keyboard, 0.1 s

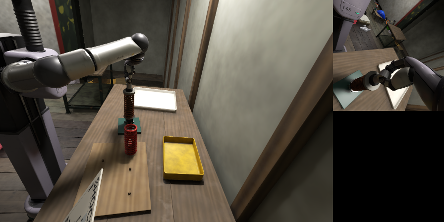R -147 263 709, 0 100 0, -46 0 89, 12, tips 13 27 104, 20 52 105, 6 52 105, -8 36 47. Base. Camera 539, 6 50 86, 99 -12 0

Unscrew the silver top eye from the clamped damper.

> e6 z5 thumb 0 -2 0 index 0 2 0 middle 1 2 0
